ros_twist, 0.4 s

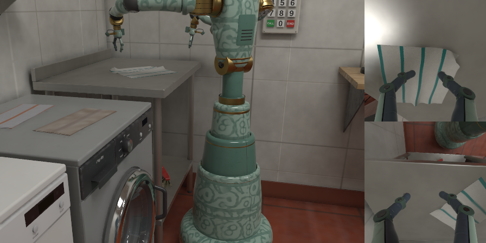R 453 -57 1018, 10 13 -99, -78 63 1, 41, tips 0 -27 96, 0 25 97. L 446 365 1020, 4 -4 -100, 99 16 3, 32, tips 0 24 96, 0 -19 96. Camera -1227 1028 1226, 81 -50 -31, -52 -85 1

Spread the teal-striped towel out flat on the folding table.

right_twist: {linear: {x: 0.003, y: 0.103, z: 0.031}, angular: {x: 0.01, y: -0.01, z: 0.43}}
right_gripper: {position: 0.046}
right_thumb: {thumb_x: 0.000, thumb_y: -0.018, thumb_z: 0.003}
right_index: {index_x: 0.000, index_y: 0.030, index_z: 0.005}
left_twist: {linear: {x: 0.064, y: -0.007, z: 0.029}, angular: {x: -0.20, y: -0.11, z: 0.62}}
left_gripper: {position: 0.012}
left_thumb: {thumb_x: 0.000, thumb_y: -0.017, thumb_z: -0.003}
left_index: {index_x: 0.000, index_y: 0.023, index_z: -0.004}
